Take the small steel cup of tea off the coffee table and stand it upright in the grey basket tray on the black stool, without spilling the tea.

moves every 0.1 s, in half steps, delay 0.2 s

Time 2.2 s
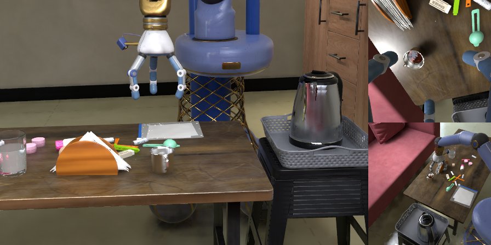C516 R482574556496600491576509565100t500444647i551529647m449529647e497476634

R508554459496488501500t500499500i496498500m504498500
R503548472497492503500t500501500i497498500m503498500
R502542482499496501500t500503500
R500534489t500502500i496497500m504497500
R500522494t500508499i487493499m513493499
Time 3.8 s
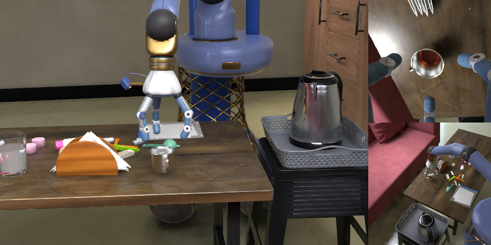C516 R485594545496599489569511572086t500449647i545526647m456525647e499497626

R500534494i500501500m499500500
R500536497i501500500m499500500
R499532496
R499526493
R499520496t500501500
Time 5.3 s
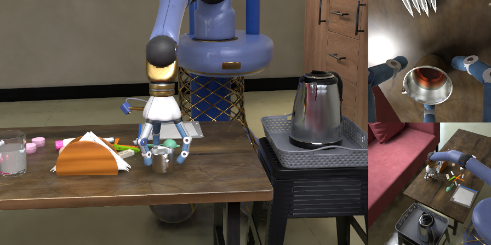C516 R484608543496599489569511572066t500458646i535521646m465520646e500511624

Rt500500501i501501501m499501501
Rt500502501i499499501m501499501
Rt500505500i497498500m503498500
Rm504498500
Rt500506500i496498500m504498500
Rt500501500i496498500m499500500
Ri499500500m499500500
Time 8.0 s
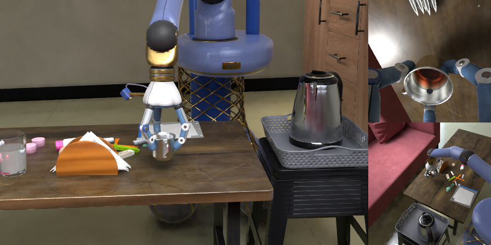C516 R485598543496599489569511572048t500469646i528516646m471517646e499502625

R503478506
R506482506
R506484503
R503492503
hold
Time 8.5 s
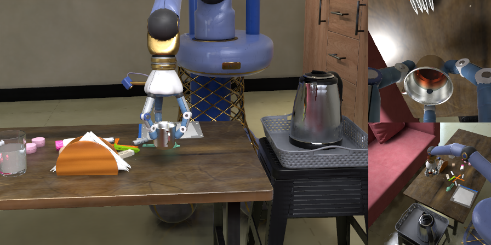C516 R486592545496599489569511572048t500469646i528516646m471517646e499495626

R500496500
hold
hold
R503500500
R504500501m519487492
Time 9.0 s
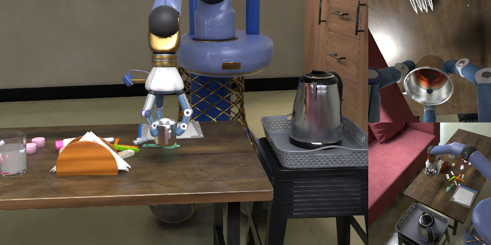C516 R486591545496599489569511572048t500469646i528516646m471517646e499495626

R511498503
R517496503500498500500
R521498505
R524498505
R530496507500498500500
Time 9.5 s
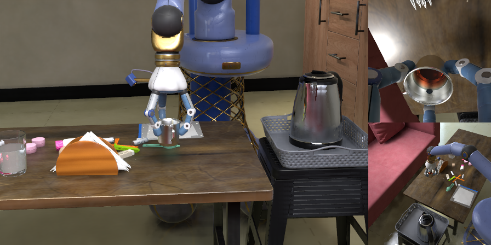C516 R489591545496599489568511572048t500469646i527516646m471517646e501493626

R534494509
R535494510500498500500
R538494510
R544496513500498500500
R548498515500496500500
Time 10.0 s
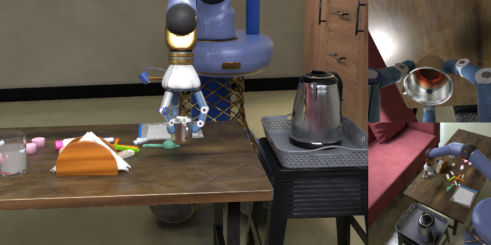C516 R498590548496599488567511573048t500469646i527516646m471517646e505487627

R551498515501496499500
R552496513e530480502
R555498513500498500500
R556498512500496500500
R556498515501496499500
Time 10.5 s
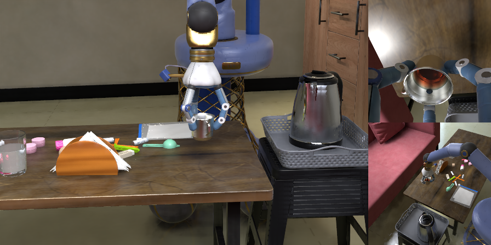C516 R511590551496599488566511575048t500469646i527516646m471517646e512481628

R558496516501496499500
R558496516500496500500
R558498519500496500500
R561498519
R561498516500496500500
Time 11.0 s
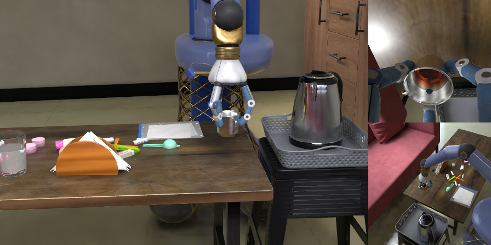C516 R527589556497599488563511577048t500469646i527516646m471517646e520477629

R559500515
R558498516500496500500
R556498518
R556500518501498499500
R554502518501496499500
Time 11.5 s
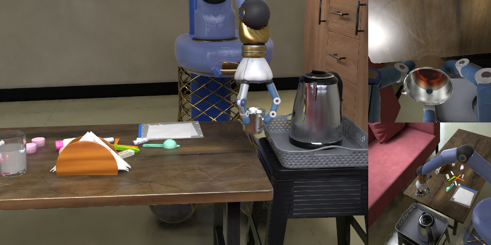C516 R544589560497599488560512579048t500469646i527516646m471517646e529474630

R551502515500496500500
R546502513
R545504515500498500500
R544506513500496500500
R542506512
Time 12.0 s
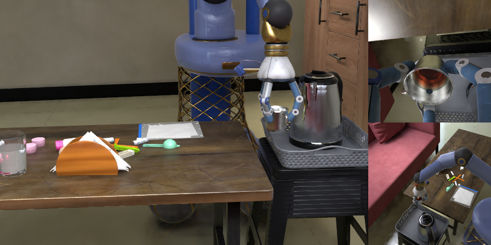C516 R556590564497599488558511580048t500469646i527516646m471517646e535474631

R537506512
R534506512500498500500
R530506507
R525506506499498499500
R520506506
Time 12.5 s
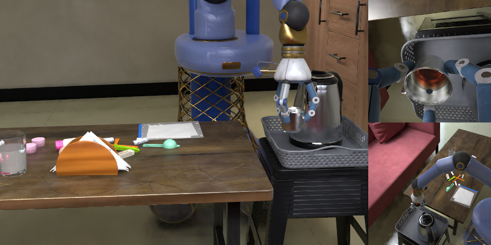C516 R567592568497599488556511582048t500469646i527516646m471517646e542475631

R514504506
R510504504
R506502503
R503500500
hold
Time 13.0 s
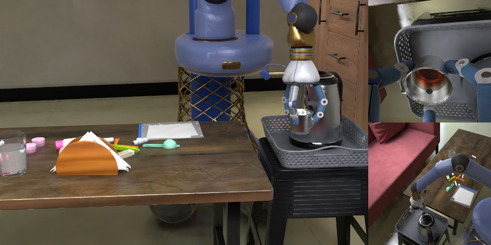C516 R573594569498599487556512582048t500469646i527516646m471517646e545476631

hold
hold
R500502500
R500506500
R500512500
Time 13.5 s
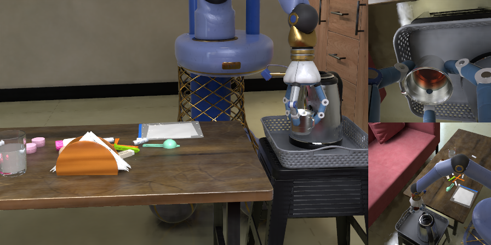C516 R573594569498599487556512582048t500469646i527516646m471517646e545476631

R501516499
R501518499e510514496
R501520499500498500500
R503524500
R501526501500500500500
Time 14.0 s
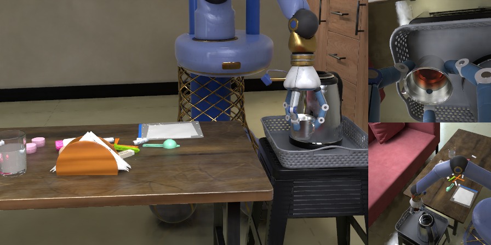C516 R573598569498599488556511582048t500469646i527516646m471517646e546480630

R501524501
R501524501
R503520500
R503518500
R501512501
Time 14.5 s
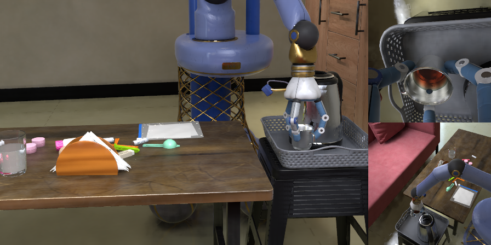C516 R574605569498599488555511583048t500469646i527516646m471516646e548484628

R501508501
hold
hold
Rt500514496i483489493m519487492
hold
